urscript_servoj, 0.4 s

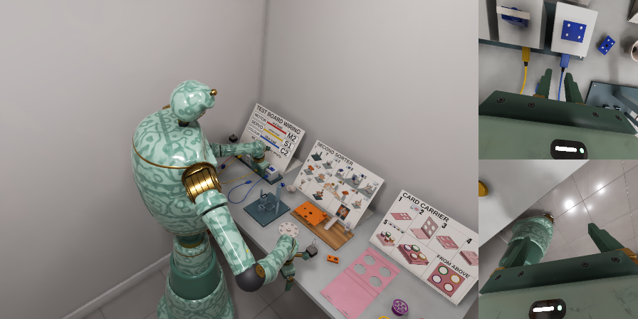R joints 20 60 -56 102 75 -79 62, 315 -356 61, 0 0 -100, 0 -100 0, 110. L joints 20 16 -18 80 45 -100 62, 478 271 71, 21 7 -98, 29 -96 0, 26. Torso joints 538. Base. Camera -132 -1001 1300, 27 73 -63, 94 -33 2
servoj([0.3542, 1.0501, -0.9801, 1.7772, 1.3072, -1.3839, 1.0765]) # right
rq_move(0) # right
servoj([0.3526, 0.2806, -0.3182, 1.3934, 0.7809, -1.7448, 1.0838]) # left
rq_move(195) # left
set_torso([0.538])
set_base([0.000, 0.000, 0.0000])

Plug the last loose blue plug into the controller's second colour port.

servoj([0.3549, 1.0495, -0.9800, 1.7762, 1.3080, -1.3846, 1.0758]) # right
servoj([0.1301, 0.4018, -0.3032, 1.6657, 0.8670, -1.7529, 0.9621]) # left
set_base([0.000, 0.000, -0.0004])
